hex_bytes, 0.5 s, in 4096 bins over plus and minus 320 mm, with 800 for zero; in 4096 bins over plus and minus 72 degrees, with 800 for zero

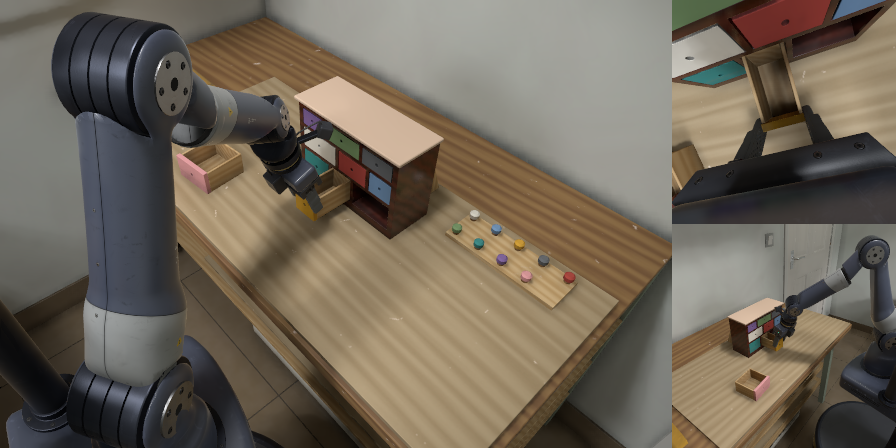R -52 668 715, 26 94 23, 66 0 -75, 53. Base. Camera 747, 1 72 69, 100 -1 0

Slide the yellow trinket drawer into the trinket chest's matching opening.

91F8038678008008009AE800800800
